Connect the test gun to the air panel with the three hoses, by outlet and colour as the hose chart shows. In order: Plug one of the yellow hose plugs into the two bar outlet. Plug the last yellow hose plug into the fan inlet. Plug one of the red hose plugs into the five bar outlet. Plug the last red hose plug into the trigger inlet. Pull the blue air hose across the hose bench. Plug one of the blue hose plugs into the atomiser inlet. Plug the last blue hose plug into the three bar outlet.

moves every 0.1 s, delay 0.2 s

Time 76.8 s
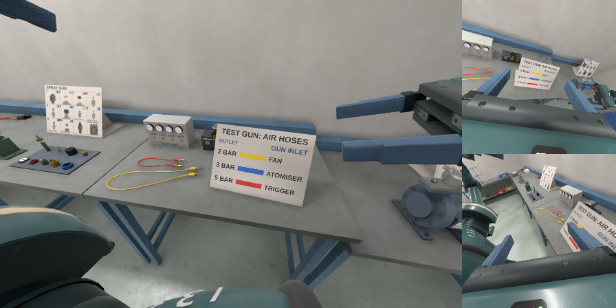C536 R536520298416535542545500589110e605572263 L457489309550544575587476456110e374516263 E521536

hold
R499500500
R497499499501499498500e505494499
R493497497501497496500e511484498
R490496496501495494500e519475495
R488497495501495493500e523467492
R489498496501495493500e525461487
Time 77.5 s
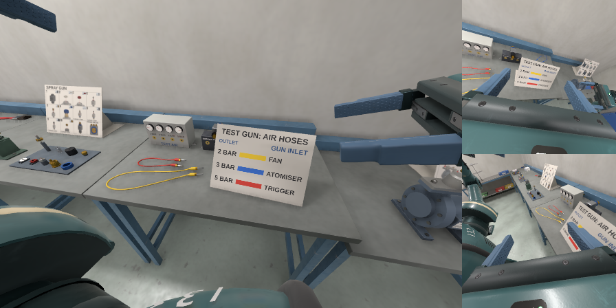C536 R535520297416537541543498590110e607569262 L457489309550544574587476456110e374516263 E521536

R493498498500497494500e526458481
R498497501499499495500e526455475
R503496504498502497500e523457472
R508495507498504500500e520463470
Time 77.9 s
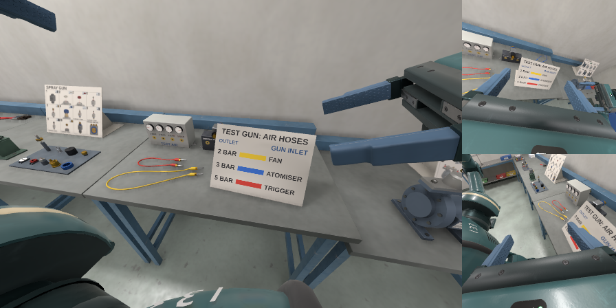C536 R530518296418545536537494593110e617553257 L457489309550544574587476456110e374515263 E521536

R512494508498505502500e515471470
R513493508499506503500e511477473
R511493506499505503500e508483478
R508496504500504502500e504490486
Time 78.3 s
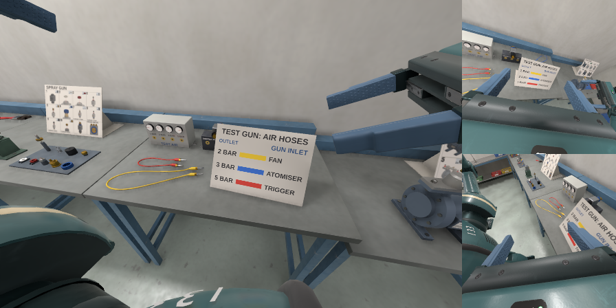C536 R533516299420546539542496591110e625538245 L457489309550544574587476456110e374516263 E521536

R504498502500502501500
hold
hold
R500499500 L500499500
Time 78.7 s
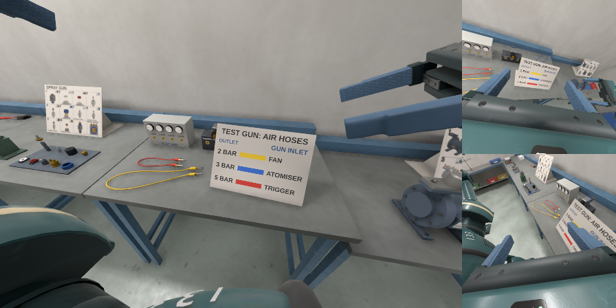C536 R537514300421544543547498588110e628533239 L457489309550544574587476456110e374515263 E521536

R500494500e500493500 L500494500e500494501
R500486500e500485500 L500486500e500486501
R500478500e500479501 L500478500e500479499
R500475500e499477502 L500475500e501475497
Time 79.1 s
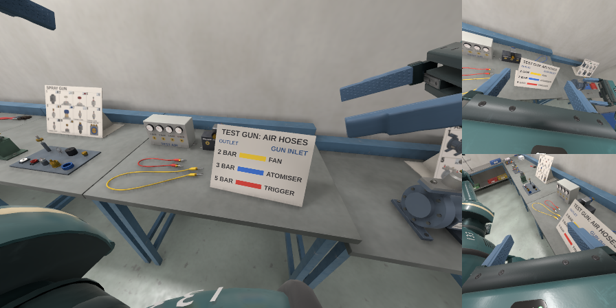C536 R537513300421544543547498588110e628533239 L457489309550544574587476456110e374516263 E521536

R500476500e499477502 L500475500e501476498
R500479500e500479501 L500479500e500479500
R500479500e500479500 L500479500e500479500
R500479500e500479500 L500479500e500479500
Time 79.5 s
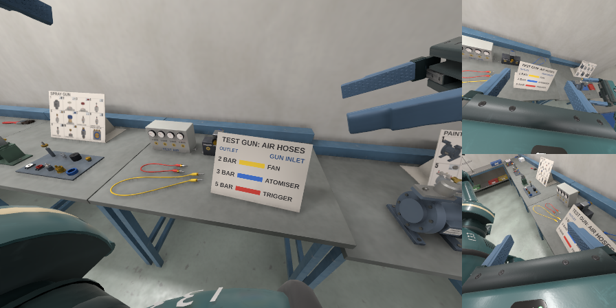C536 R537512300421544543547498588110e627533239 L457487309550544574587476456110e374515262 E521536

R500479500e500479500 L500479500e500479500
R500481500e500480499 L500482500e499481502
R500486500e501483498 L500487500e498486505
Re501492498 L500494500
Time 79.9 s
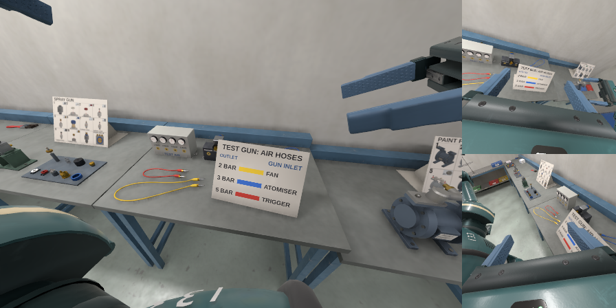C536 R537512300421544543547498588110e627533239 L457488309550544574587476456110e374515262 E521536

hold
hold
hold
hold
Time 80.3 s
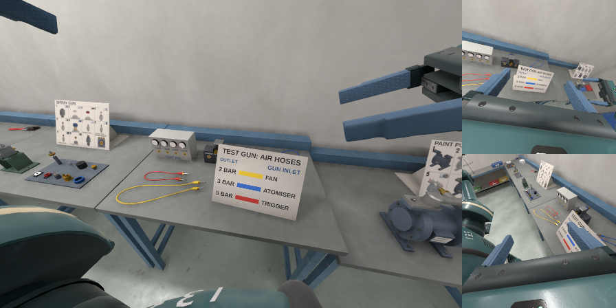C536 R537514300421544543547498588110e628533239 L457489309550544574587476456110e374516263 E521536

B501500501
B506502510
B515504526
B526507544
B534509557
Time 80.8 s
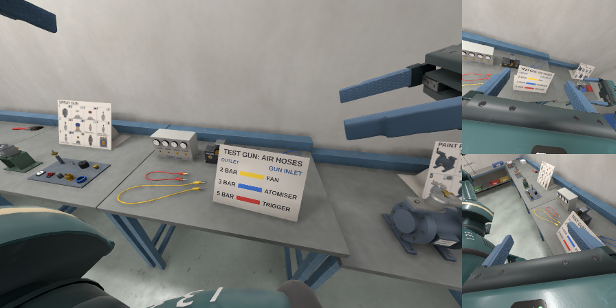C536 R537514300421544543547498588110e628533237 L457489309550544575587476456110e374516264 E521536

B539511565
B540512568
B538512566
B533510557
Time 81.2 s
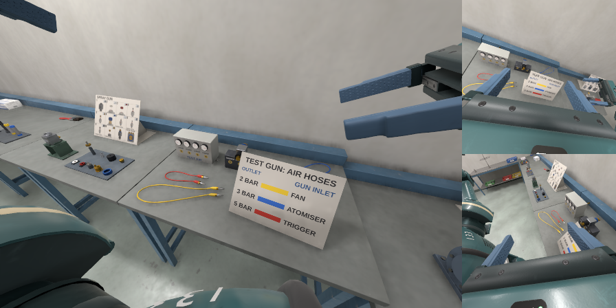C536 R537514300421544543547498588110e627533233 L457489309550544574587476456110e374516264 E521536

B526507545
B517504529
hold
B501501502
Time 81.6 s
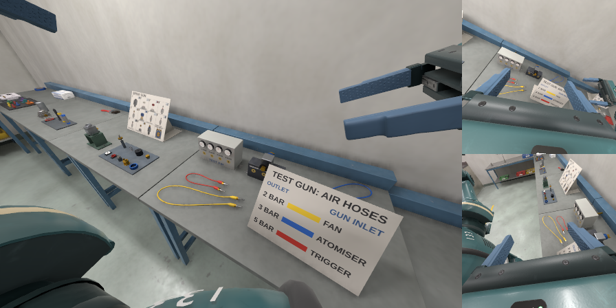C536 R537514300421544543547498588110e628533236 L457489309550545574587476456110e374516263 E521536

B500501501
B502501503
B503500505
B505501507
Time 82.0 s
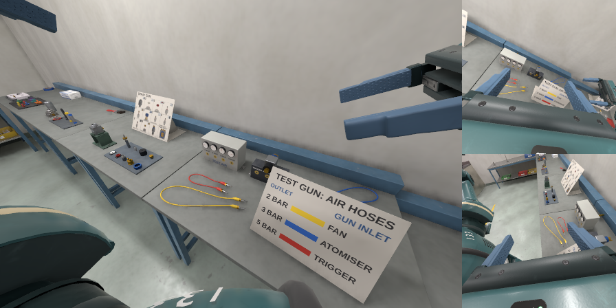C536 R537514300421544543547498588110e628533239 L457489309550544575587476456110e374516264 E521536

B506501509
B506501510
B506501511
B507502512
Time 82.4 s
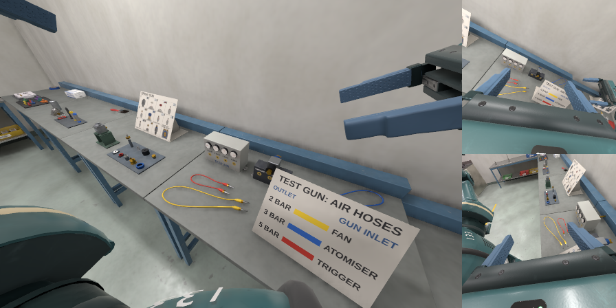C536 R537514300421544543547498588110e628533238 L457489309550544575587476456110e374516263 E521536

B508502514
B509502515
B510503516
B510503516
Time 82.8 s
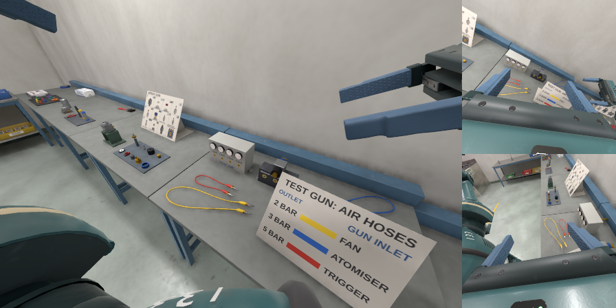C536 R537514300421544543547498588110e628533237 L457489309550544575587476456110e374516263 E521536

B510503516
B510502517
B510502518
R500500500 B510502518
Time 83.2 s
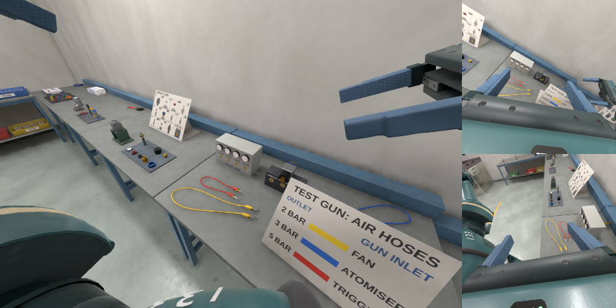C536 R537514300421544543547498588110e628533237 L457489309550544574587476456110e374516263 E521536

B511503518
B511503518
B511503518
B510503518
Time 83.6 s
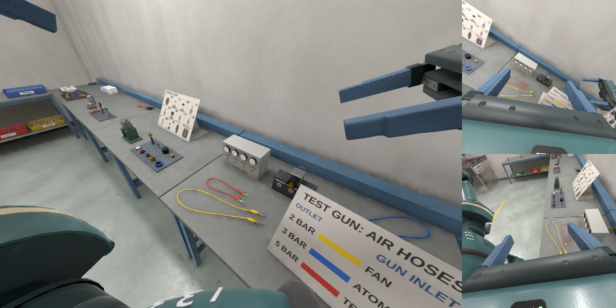C536 R537514300421544543547498588110e628533237 L457489309550544575587476456110e374516263 E521536

B510503517
B510502516
B510502516
B509502515
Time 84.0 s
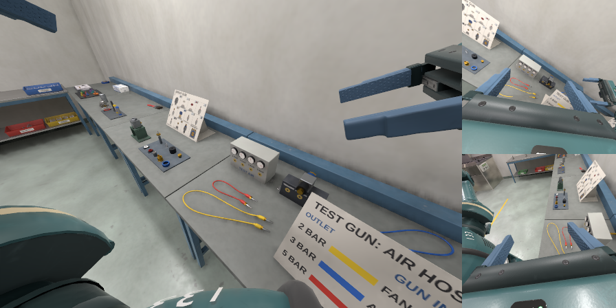C536 R537514300421544543547498588110e628533237 L457489309550544574587476456110e374516263 E521536

B508502514
B507502513
B507502512
B507502511
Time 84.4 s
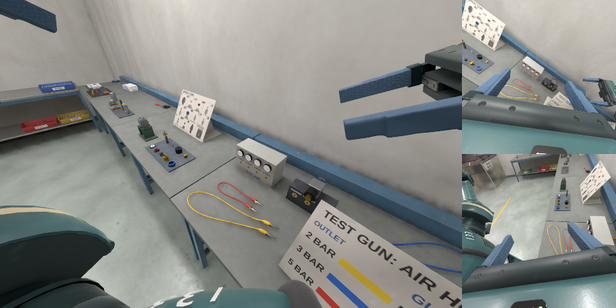C536 R537514300421544543547498588110e628533238 L457489309550544574587476456110e374516263 E521536

B506501510
B505501508
B504501506
B503501505
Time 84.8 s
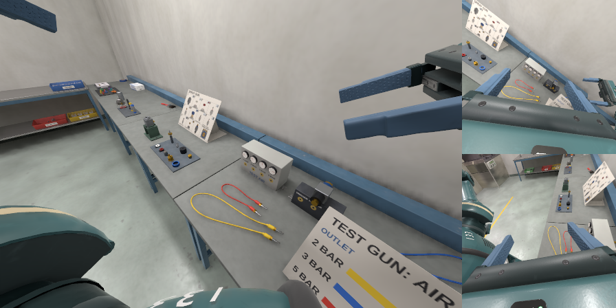C536 R537514300421544543547498588110e628533238 L457489309550544574587476456110e374516263 E521536

hold
B501500502
hold
hold
